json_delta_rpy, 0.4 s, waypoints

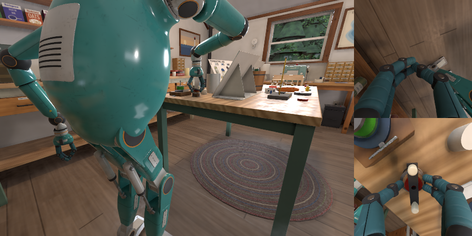R 511 -92 824, 1 -1 -100, 75 -66 2, 38, tips 0 -28 145, 12 27 146, -12 27 146. L -79 449 479, 1 0 -100, 81 -59 1, 0, tips 0 4 145, 12 -3 146, -12 -3 146. Base. Camera -418 -471 936, 83 47 -29, 49 -87 -2

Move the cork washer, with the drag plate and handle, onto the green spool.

{"right": {"position": {"x": -0.8, "y": -0.6, "z": 19.9}, "rotation": {"roll": -0.1, "pitch": 0.0, "yaw": 0.0}, "grip": 0.19, "thumb": {"thumb_x": 0.0, "thumb_y": 6.9, "thumb_z": -1.5}, "index": {"index_x": 0.0, "index_y": -6.3, "index_z": -1.2}, "middle": {"middle_x": 0.0, "middle_y": -6.4, "middle_z": -1.2}}, "left": {"position": {"x": 0.2, "y": 0.0, "z": 0.0}, "thumb": {"thumb_x": 0.0, "thumb_y": -6.0, "thumb_z": -3.0}, "index": {"index_x": 0.0, "index_y": 5.3, "index_z": -2.3}, "middle": {"middle_x": 0.0, "middle_y": 5.3, "middle_z": -2.3}}}
